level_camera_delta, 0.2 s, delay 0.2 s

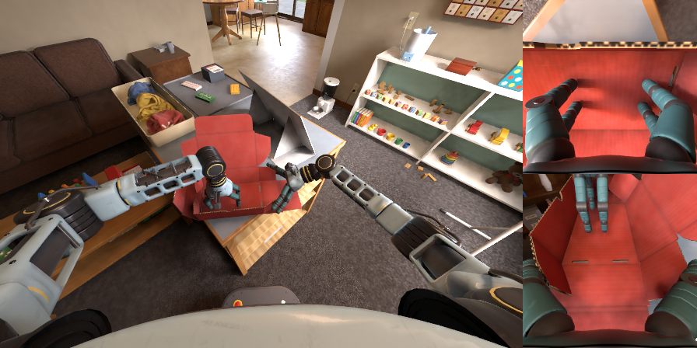R 31 565 361, -86 50 -7, -9 -1 100, 112, tips 18 -93 114, 19 97 110, -19 94 113, -19 -93 114. L -138 579 315, 0 100 1, -100 0 -10, 86, tips 19 51 131, 19 -51 131, -19 -50 131, -19 51 131. Base. Head -3 53. Camera 1415, 0 80 61, 100 0 0

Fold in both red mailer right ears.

R471501483499498500500t501495495i500495505r500498498 L500506500500500501496t499499501i500503501m500499500r500500500 B500500500
